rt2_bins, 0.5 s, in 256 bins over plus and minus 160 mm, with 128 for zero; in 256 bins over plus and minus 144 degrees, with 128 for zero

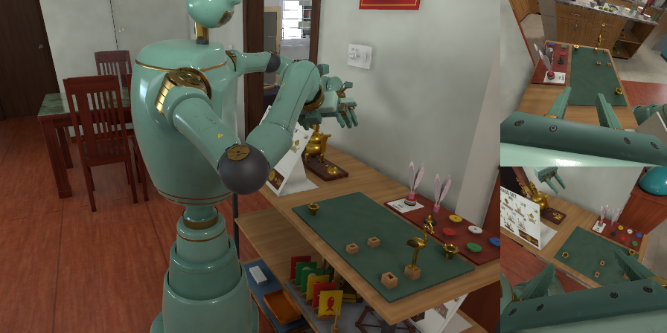R 408 -102 417, 38 61 -69, 92 -35 20, 110. L 532 364 276, 30 -79 -53, -93 -36 -1, 46. Base. Camera 329 -1072 720, -13 90 -41, 99 13 -1

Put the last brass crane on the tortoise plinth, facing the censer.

0 128 128 128 128 128 128 0 128 128 128 128 128 128 147 159 77 126
